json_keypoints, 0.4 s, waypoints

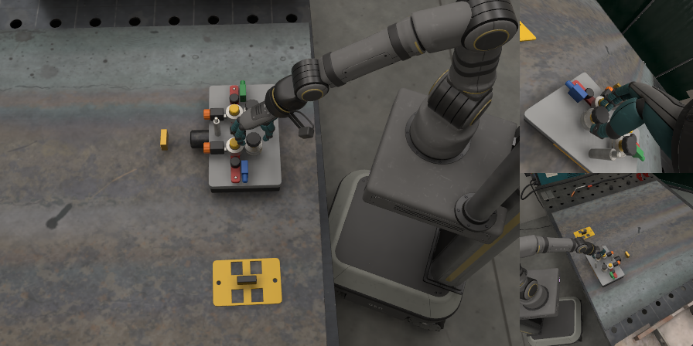R 432 202 103, -1 0 -100, 91 42 -1, 36, tips 13 15 105, 20 64 106, 6 63 106. Base. Camera 216 764 1215, 14 -40 -91, -93 -36 1
{"arm": {"points": [433.8, 202.1, 223.0, 407.1, 190.4, 103.3, 457.9, 213.6, 102.7], "thumb": [12.7, 15.2, 104.6], "index": [20.1, 64.0, 105.6], "middle": [5.7, 63.3, 105.6]}, "base": [0.0, 0.0, 0.000]}

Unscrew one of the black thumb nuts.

{"arm": {"points": [434.8, 203.0, 223.0, 406.9, 207.8, 103.1, 461.8, 197.7, 102.9], "thumb": [12.7, 14.4, 104.6], "index": [19.8, 64.2, 105.6], "middle": [5.2, 63.6, 105.6]}, "base": [0.5, -0.1, 0.000]}
